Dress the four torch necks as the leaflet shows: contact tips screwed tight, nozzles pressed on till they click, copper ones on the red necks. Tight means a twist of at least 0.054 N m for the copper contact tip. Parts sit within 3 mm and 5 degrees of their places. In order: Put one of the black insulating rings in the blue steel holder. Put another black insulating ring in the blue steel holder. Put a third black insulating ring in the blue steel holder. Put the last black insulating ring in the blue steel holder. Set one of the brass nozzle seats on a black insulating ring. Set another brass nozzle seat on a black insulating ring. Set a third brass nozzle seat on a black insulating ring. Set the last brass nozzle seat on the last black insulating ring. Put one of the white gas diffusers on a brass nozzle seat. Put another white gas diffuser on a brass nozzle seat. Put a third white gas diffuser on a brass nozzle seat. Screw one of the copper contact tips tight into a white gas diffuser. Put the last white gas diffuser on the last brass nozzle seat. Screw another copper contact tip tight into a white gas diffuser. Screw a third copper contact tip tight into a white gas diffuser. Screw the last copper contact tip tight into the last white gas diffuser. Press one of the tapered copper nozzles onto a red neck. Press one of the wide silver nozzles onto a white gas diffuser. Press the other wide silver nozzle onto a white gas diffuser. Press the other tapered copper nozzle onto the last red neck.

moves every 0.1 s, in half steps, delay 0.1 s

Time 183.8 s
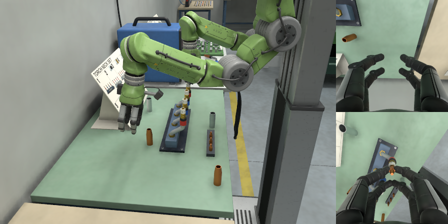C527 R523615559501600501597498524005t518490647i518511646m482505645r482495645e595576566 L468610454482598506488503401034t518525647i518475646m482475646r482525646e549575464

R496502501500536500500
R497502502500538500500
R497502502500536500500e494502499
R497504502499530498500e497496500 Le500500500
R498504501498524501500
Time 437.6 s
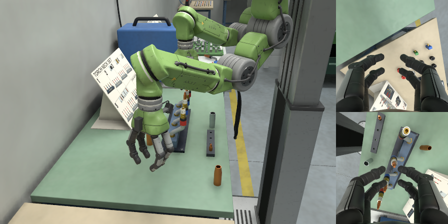C527 R515604522499600499406499465026t519479647i518521646m482521647r482479646e577565562 L485610406491599494580503440034t518525647i518475646m482475646r482525646e549570453

R515484483500438500500e503478500
R515492480498438501500e503484500
R516498481500438500500
R515500483500438500500
R515500483500438500500
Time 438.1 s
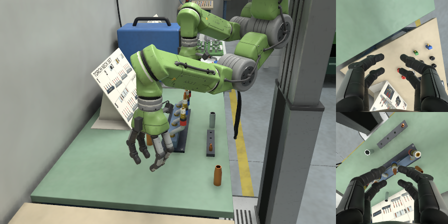C527 R518602516499600499442499419026t519479647i518521646m482521647r482479646e578561562 L485610406491599494580503440034t518525647i518475646m482475646r482525646e548571453

R515498483500438500500
R513498484498438501500e498502497
R513502484499438498500e498506497
R513500484499436498500
R511498485500436500500
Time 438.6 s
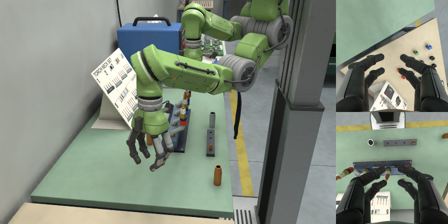C527 R522602510501600498498498400026t519479647i518521646m482521647r482479646e577560562 L485610406491599494580503440034t518525647i518475646m482475646r482525646e548571453

R513498484500438500500e498500497
R513498484500438500500e497504495
R513498484498438501500
R513498484498438501500
R513500484500438500500e497502495 Le500498500
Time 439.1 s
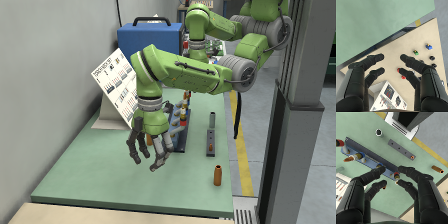C527 R526602506501600499554499416026t519479647i518521646m482521647r482479646e577559561 L485610406491599494580503440034t518525647i518475646m482475646r482525646e548571453

R511498485500438500500e495504493
R511498485500438500500e495502493
R511500485500438500500e497500495
R511502488499438498500e497500495
R511500488499436498500e498500497
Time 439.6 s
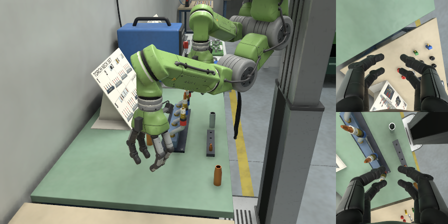C527 R529602502502600500592498461026t519479647i518521646m482521647r482479646e576560559 L485610406491599494580503440034t518525647i518475646m482475646r482525646e548571453

R512500486500436500500e499500496
R512500486498438501500e499500496
R514500485498438501500e499500496
R514502485500438500500e498498494
R512502486500438500500e497500492
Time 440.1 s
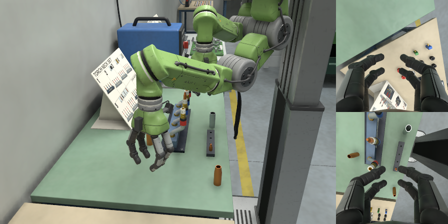C527 R532603498502600501598498520026t519479647i518521646m482521647r482479646e575559558 L485610406491599494580503440034t518525647i518475646m482475646r482525646e548571453

R511500485500438500500e497502492
R510502486500438500500
R511502488498436501500
R512502486498436501500e499504496 Le500498500
R512504486500438500500e497504492
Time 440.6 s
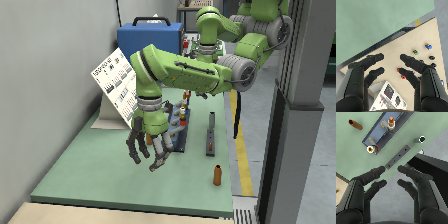C527 R534603494501600502570498572026t519479647i518521646m482521647r482479646e575559556 L485610406491599494580503440034t518525647i518475646m482475646r482525646e548571453

R512506486499438498500
R512508489499438498500
R512510489498438501500
R512512489498438501500
R510514490500438500500
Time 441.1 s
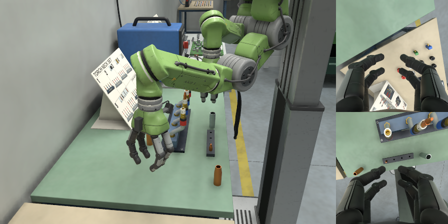C527 R536606491500600502518498598026t519479647i518521646m482521647r482479646e575559555 L485610406491599494580503440034t518525647i518475646m482475646r482525646e549571453

R509514492500438500500
R507516493498438501500
R508518494497438500500
R509520496500438500500
R507520495500438500500
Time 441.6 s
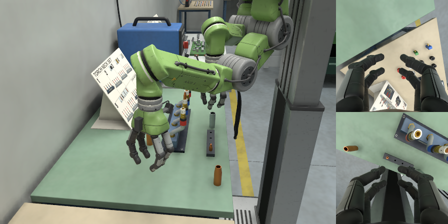C527 R537611488499600502459498591026t519479647i518521646m482521647r482479646e575558554 L485610406491599494580503440034t518525647i518475646m482475646r482525646e549571453

R505522494498436501500
R504524495498438501500
R504526499500438500500
R504526499500438500500
R503530500497438500500
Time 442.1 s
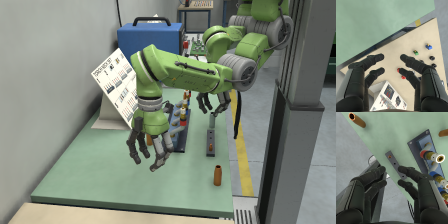C527 R538618486498600501415498553026t519479647i518521646m482521647r482479646e575559554 L485610406491599494580503440034t518525647i518475646m482475646r482525646e549571453

R501534502497440500500
R501542502500452500500
R501550502500466500500
R504558502498482501500
R502560503498494501500
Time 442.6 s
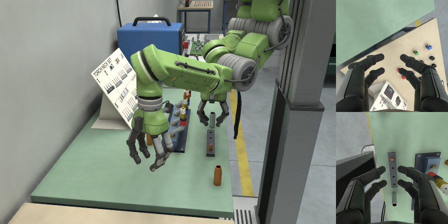C527 R537631486499600500401499516026t519479647i518521646m482521647r482479646e574562553 L485610406491599494580503440034t518525647i518475646m482475646r482525646e549571453

R501558504
R502552506
R502546503
R504540502
R504534499
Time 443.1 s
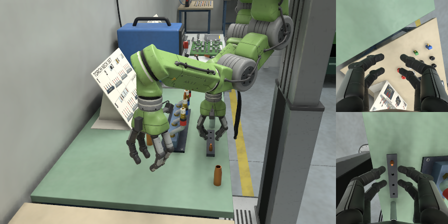C527 R537645486498600500401498516026t519479647i518521646m482521647r482479646e574567552 L485610406491599494580503440034t518525647i518475646m482475646r482525646e549571453

R503530500
R503524500
R503518500
R503512500
R503510500
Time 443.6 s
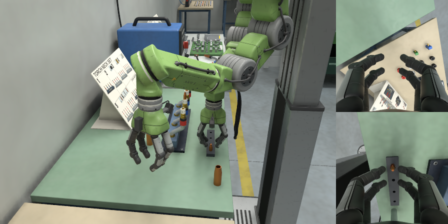C527 R538651486498600500401498516026t519479647i518521646m482521647r482479646e573569551 L485610406491599494580503440034t518525647i518475646m482475646r482525646e549571453

R503506500
hold
hold
R501502502
R500504503
R500506503
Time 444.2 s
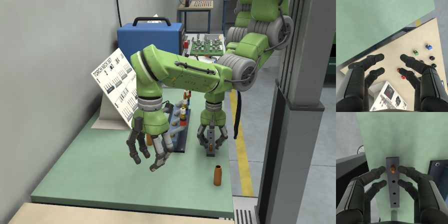C527 R537653486498600500401498516026t519479647i518521646m482521647r482479646e573570551 L485610406491599494580503440034t518525647i518475646m482475646r482525646e549571453

R502506503
R502504503
R501502502
R501502502
hold
